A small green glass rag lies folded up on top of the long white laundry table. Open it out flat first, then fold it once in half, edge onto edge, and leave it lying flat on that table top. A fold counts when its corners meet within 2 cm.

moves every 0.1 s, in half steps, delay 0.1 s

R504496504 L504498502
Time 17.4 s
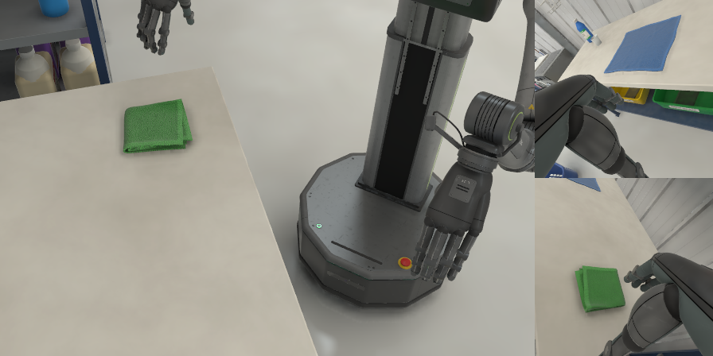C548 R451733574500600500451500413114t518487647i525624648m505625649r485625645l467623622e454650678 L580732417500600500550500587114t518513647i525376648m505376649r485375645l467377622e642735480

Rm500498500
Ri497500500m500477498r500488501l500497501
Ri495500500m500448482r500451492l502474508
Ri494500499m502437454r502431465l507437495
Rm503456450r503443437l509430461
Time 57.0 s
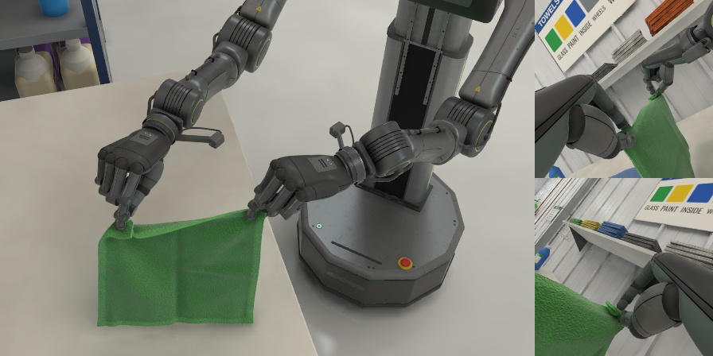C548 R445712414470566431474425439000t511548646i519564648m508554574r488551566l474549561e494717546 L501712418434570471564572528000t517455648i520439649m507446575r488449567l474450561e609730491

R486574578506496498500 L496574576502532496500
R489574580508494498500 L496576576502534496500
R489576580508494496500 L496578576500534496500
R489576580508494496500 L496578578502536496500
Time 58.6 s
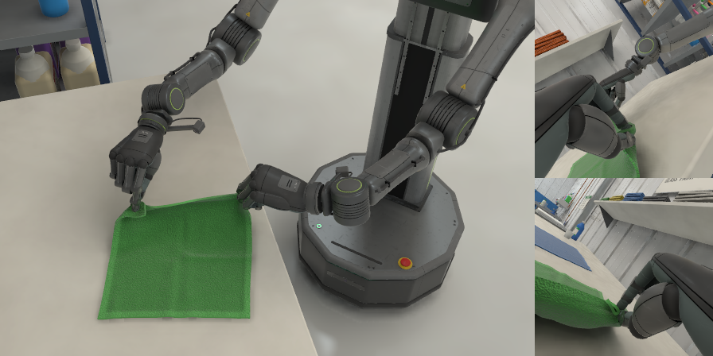C548 R438764466483577439480437425000t511548646i519564648m508554574r488551566l474549561e488749594 L494765470441578521573563472000t518456649i520439649m507446575r488449567l474450561e605738505

R494556570 L494554568498536494500
R494544562502496500500 L496542558498536496500
R497526542 L499522540500526498500
L503510522500516498500
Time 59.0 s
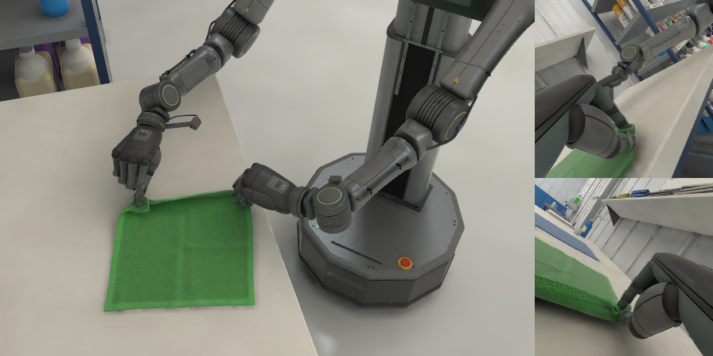C548 R437774478486579440482438423000t511548646i519564648m508554574r488551566l474549561e488751604 L493775482448579532567561458000t518456649i520439649m507446575r488449567l474450561e599732503

R500500508
hold
hold
hold
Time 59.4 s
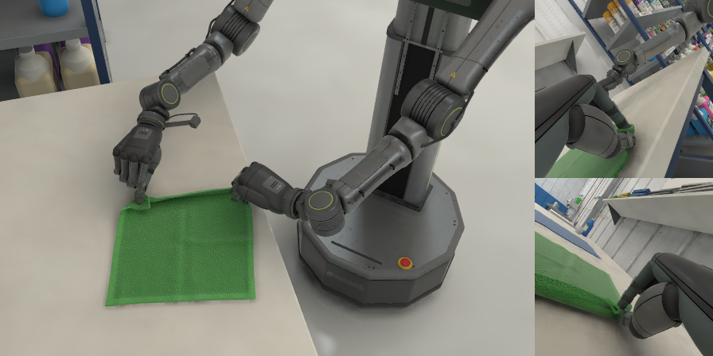C548 R436776481487579440483438423000t511548646i519564648m508554574r488551566l474549561e488752607 L493777485451580535565560453000t519456649i520439649m507446575r488449567l474450561e596728501

Rt509521492i504479490m500500501r500500501 Lt502473489i505525489m500500501l500500501
Rt508506497i501493496m499499506r500499502l501498503 Lt501488495i502508496m500501506r500502505l501502503
Rt507490501i499508500m499498510r500499506l501498507 Lt500505499i499487501m500501507r501504507l501501505
Rt506485502i497514501m500499511r500498507l500498505 Lt499511500i498485500m500502510r500502506l501502505
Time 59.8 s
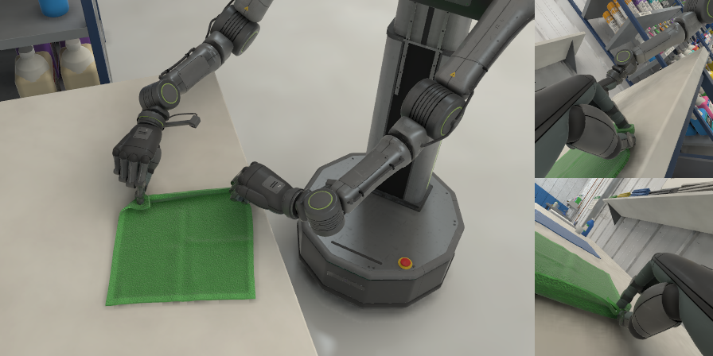C548 R436776481487579440483439423000t511547646i520565648m508553578r488551568l474548563e488752607 L493777485451580535565560453000t519456648i520438649m507447578r488450570l474452563e595727501

Rt506485503i497515502l500499503 Lt499514500i498482499m500501508
Rt502491501i499509501m500499504l500500502 Li498491499m500500506r500500502l500500502
Rt501496501i500502500m500500502r500500502l501500502 Lt499510501i499496500r500500502l500500502
Rt500496501r500500502l501500502 Lt500509502i500500501r500500502l500500502
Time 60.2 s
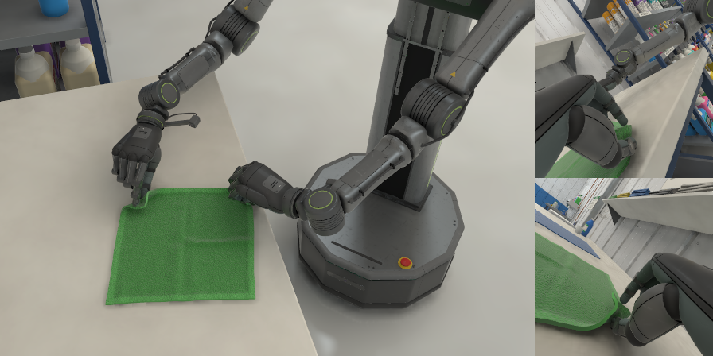C548 R436776481486579440483438423013t518534648i518580649m508552588r488549574l474547568e488752607 L493776485451580535565560453011t518463647i518421649m508448588r488452575l474453567e595727501

R504500500t500496501r500500502l501500502 Lt499509502r500500503l500500502
Rr500500502l500500502 Lt499510502l500500502
Lr500500502l501500502
Rt500495501r500499501 Lt500511502
Rr500499501 Ll501501501
Lt500511502
R500496510502500498500t500494501 L518500503t499512502
R495488526508500498500 L538494503498500498500
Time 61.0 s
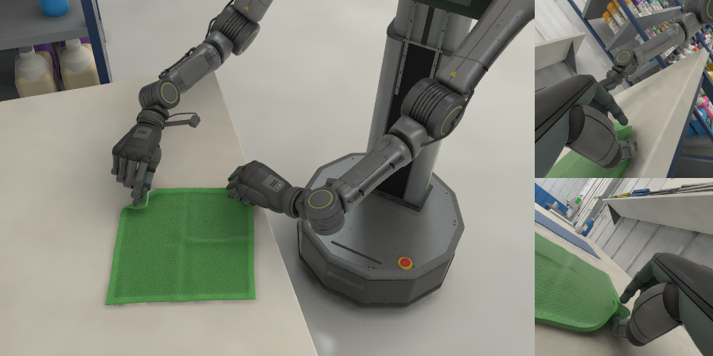C548 R436776481486579440483438423014t518534648i518579649m508552588r488548578l474547571e488752607 L493776485451580535564560453013t518465647i518420650m508448589r488452579l475454571e595727501

R491472536514500496500t499494501 L556484498494500496500t499512502
R489454536522500495500 L564468488488498492500t500512502
R489438520528500493500t499500500 L561454476480496487500
R488428500536500493500t500503499 L549442460474494485500t501499500
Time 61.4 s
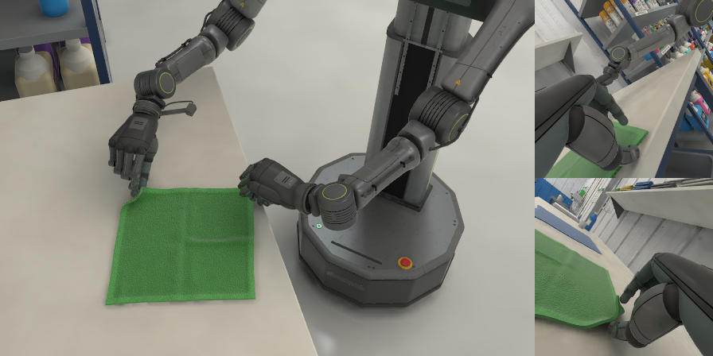C548 R434772486489584447481446418019t518529649i518579649m508552588r488548578l474547571e484750610 L501773484453583532567556451024t517476649i518420650m508448589r488452579l475454571e602736505

R489426484538500493500 L536438451471492483500t501492499
R489432476536500493500t501503500 L524442451470492485500t501491499
R493444480528502495500t500501500 L517452463476494487500t500494499
R496464490t500501500 L511468478484496491500
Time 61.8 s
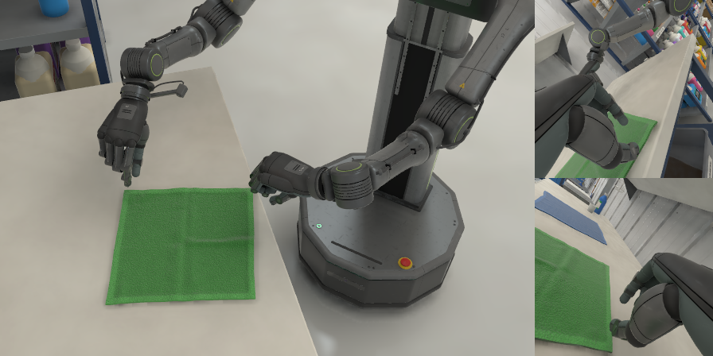C548 R432761484492593465480464409016t518532648i518579649m508552588r488548578l474547571e476742603 L506764475460590516573542446017t518469649i518420650m508448589r488452579l475454571e605738506

R502480498508500498500
hold
hold
hold
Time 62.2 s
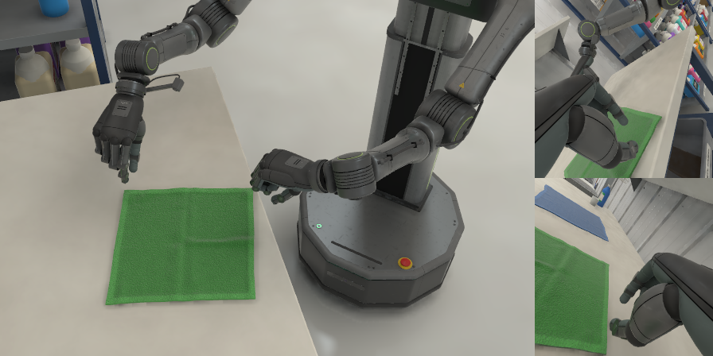C548 R432758484493595470479470407015t518533648i518579649m508552588r488548578l474547571e474739598 L507762473463592511575537445016t518468648i518420650m508448589r488452579l475454571e605738505

hold
hold
R504498498
R504498496 L504498500
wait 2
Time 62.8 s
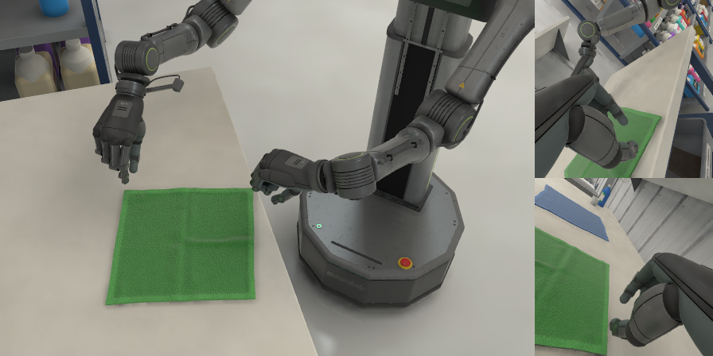C548 R432758484494595470479470407015t518533648i518579649m508552588r488548578l474547571e474739598 L507762473463592511575537445016t518468648i518420650m508448589r488452579l475454571e605738505

L504498500
hold
hold
R503498484506498504500t500499500i500501500 L500500494488506502500t500501500
R499500466512494508500 L494500488478512501500
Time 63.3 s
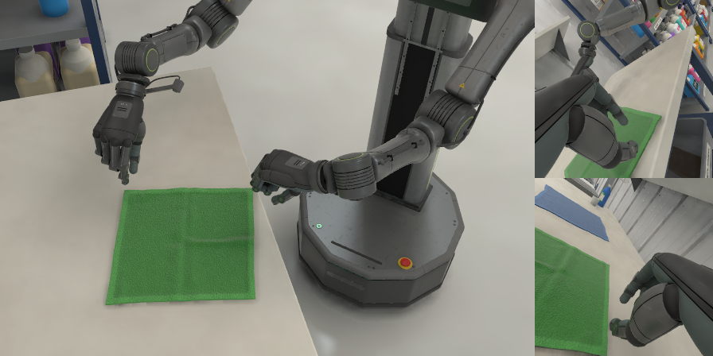C548 R432758483493595470479470407015t518533648i518579649m508552588r488548578l474547571e474738597 L507762473463592510575537445016t518468648i518420650m508448589r488452579l475454571e605738505

R500502452518492513500 L491502482470516503500
R498502448520492515500 L491502480466518503500
R500502448520490515500 L491504478466520505500
R500502450519490517500 L491502480464520507500
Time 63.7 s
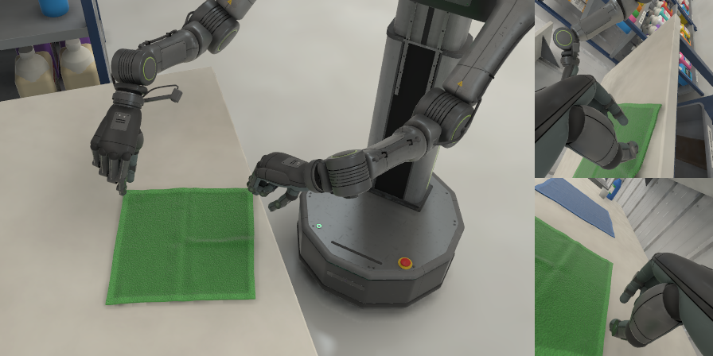C548 R431760476488597479485477404016t518532648i518580649m508552589r488548578l474547571e475735588 L505763469462592498569527433016t518469648i518420650m508448589r488452579l475454571e603735504

R502506450519490517500 L491504480466522509500
R502510448519490517500 L489508478466522509500
R500516444517488517500 L487514474466524511500
R500522442517488517500 L485518472468526511500
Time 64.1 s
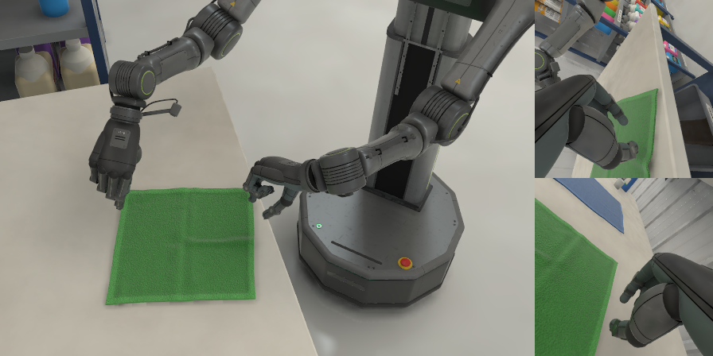C548 R430761468481598489492487401016t518532648i518580649m508552589r488548578l474547571e477730575 L503764465456589485559516420016t518469648i518420650m508448589r488452579l475454571e601733503

R502532442515488517500 L483526469470528513500
R504538442514488514500 L481532469474528513500
R504542446512488512500 L479534469478526511500
R504538452510490512500 L481530473482524509500
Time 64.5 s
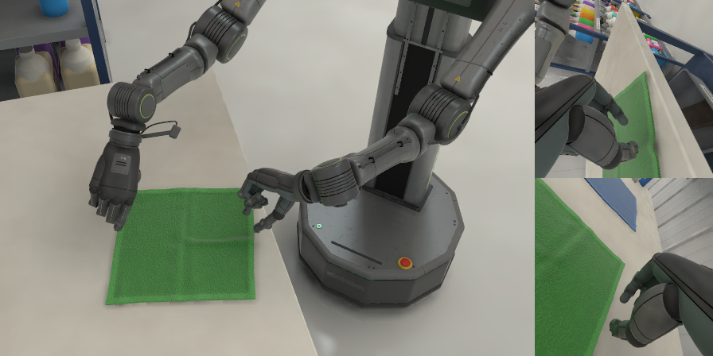C548 R429767458473596496500496400016t518532648i518580649m508552589r488548578l474547571e481723562 L499768459447582479544505410016t518469648i518420650m508448589r488452579l475454571e599729500

R503526470 L489520482488516508500
R504512486
hold
hold
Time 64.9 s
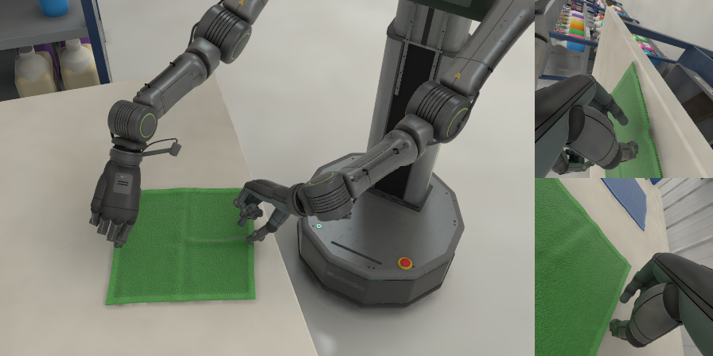C548 R429772453469595499504500400016t518532648i518580649m508552589r488548578l474547571e483716553 L496772455442579478536501407016t518469648i518420650m508448589r488452579l475454571e596723496

hold
R504496502
hold
hold
R504494504
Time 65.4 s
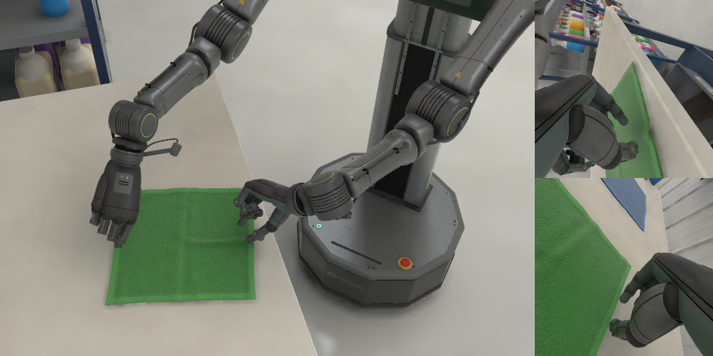C548 R429772453469595499504500400016t518532648i518580649m508552589r488548578l474547571e483716553 L496772456442579478536501407016t518469648i518420650m508448589r488452579l475454571e596723496

hold
hold
hold
hold
R504510502t500498500i500501500 L502510500t500502500i500498500
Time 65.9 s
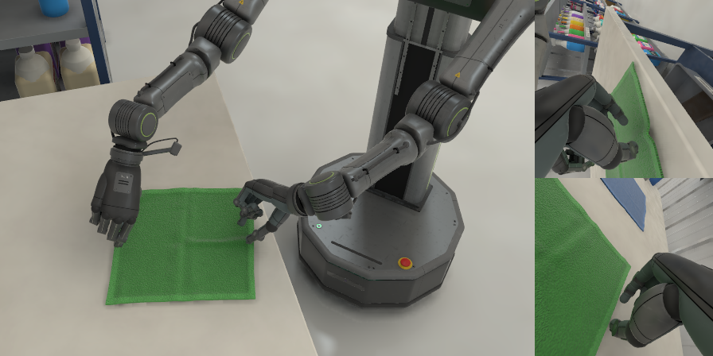C548 R429772453469595499504500400016t518532648i518580649m508552589r488548578l474547571e483716553 L496772456442579478536501407016t518469648i518420650m508448589r488452579l475454571e596723496

R506524502 L500524500498502500500
R506536500500498500500 L498536498t500501500
R506538500 L498538500
R506526500 L500526500500502498500
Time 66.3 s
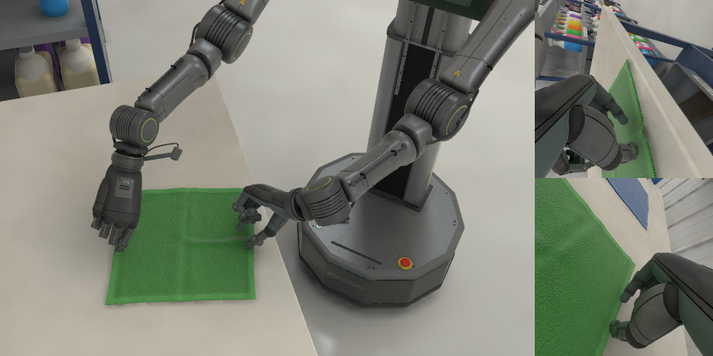C548 R429777453469595499504500400019t518530648i518581649m508552589r488548578l474547571e484716552 L495777455442579478535500406019t518470648i518419650m508448589r488452579l475454571e595720495

L504512502
R506502504
Ri500501500 L506502504500500500500
Ri499501500
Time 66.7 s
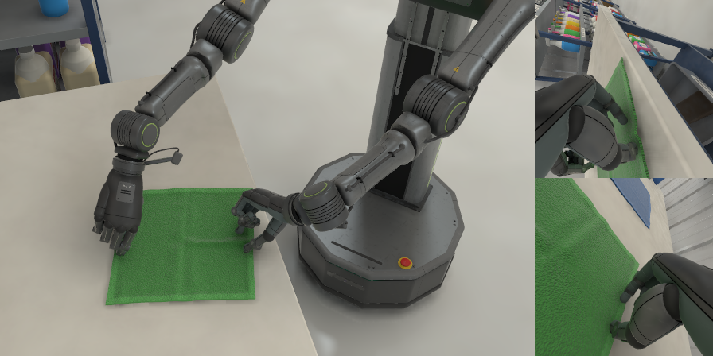C548 R429778452469595498505500400019t517530648i518581649m508552589r488548578l474547571e484715552 L495779455442579479535500406019t517470648i518419649m508448589r488452579l475454571e594718494

hold
Ri499502500 Li500499499
Rt502500500 Lt502500500
hold
Lt502501500
Rt501504500i500498500 Lt501497500i500501501
Rt501505500i500496500 Lt501495500i500502501
Li500503500
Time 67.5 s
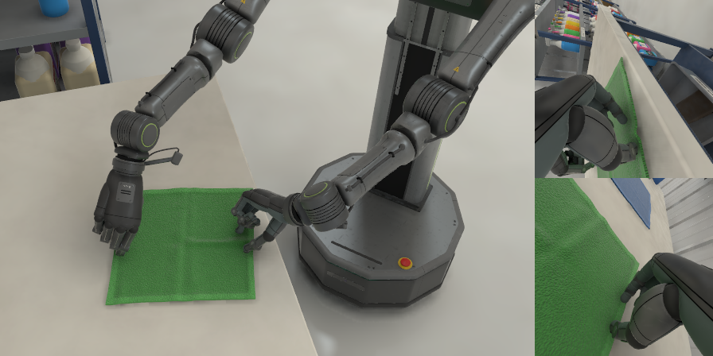C548 R429778452469595498505500400018t517530648i518581649m508552589r488548578l474547571e484715551 L495779455442579478535500406019t517470648i518418649m508448589r488452579l475454571e594718494

Rt501504500i500496500 Lt501496500i500505500
Rt501504500i501496500 Lt501496500i500506500
Rt501504500i501496500 Lt501496500
Rt501504500i501495500 Lt501496500i501506500
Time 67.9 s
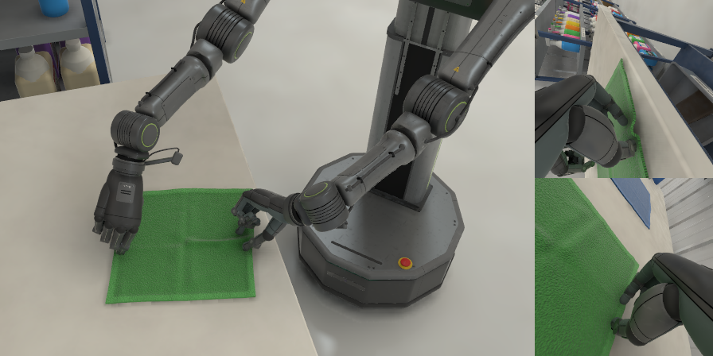C548 R429778452469595498505500400011t517535648i518577649m508552589r488548578l474547571e484715551 L495779455442579478535500406012t517465648i518422649m508448589r488452579l475454571e594718494

Rt501504500 Lt501496500i501506500
Rt501504500i500495500 Lt501496500i501507500
Rt500504500i500495500 Lt501496500i501507500
Rt500504500i500495500 Lt501496500i501508499
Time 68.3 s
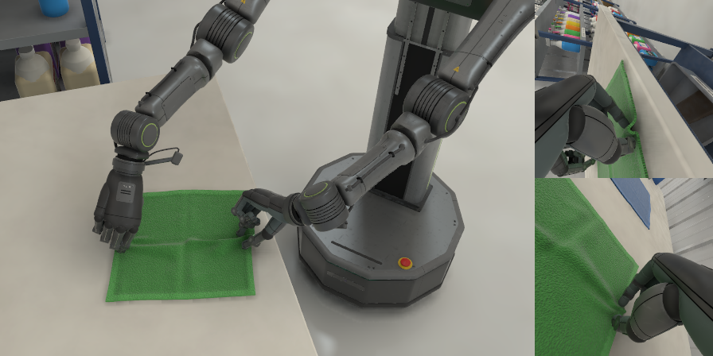C548 R429778452469595498505500400005t517539648i519572649m508552589r488548578l474547571e484715551 L495779455442579478535500406005t517460648i518427650m508448589r488452579l475454571e594718494

Rt501505500i501495500 Lt501496500i501508499
Rt501505500i501494500 Lt500496500i501508499
Rt501505500i501494500 Lt501495500
Rt501505500i501493499 Lt500494500i501507499
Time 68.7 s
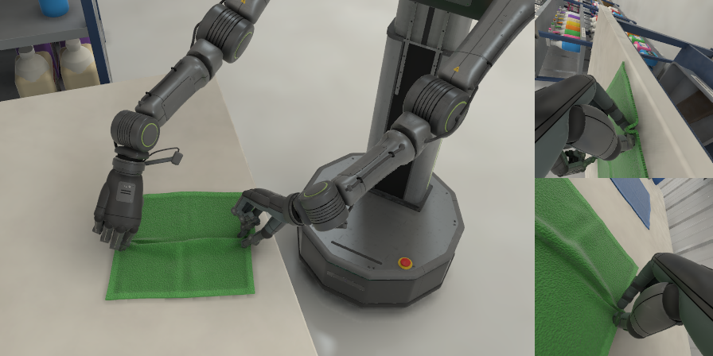C548 R429778452469595498505499400000t517544648i519568650m508552589r488548578l474547571e484715551 L495779455442579478535500406000t517457648i519434650m508448589r488452579l475454571e594718494

Rt500506499i501492498 Lt500493499i500502499
Rt501503499i501495499 Lt501494498i501507498
Rt502513495i503485495m500500498r500500499l501500499 Lt502484495i503517495m500500497r500500498l500499498
Rt503524491i505475490m500500496r500500496l501501497 Lt503473490i505526490m500500496r500500496l501500497
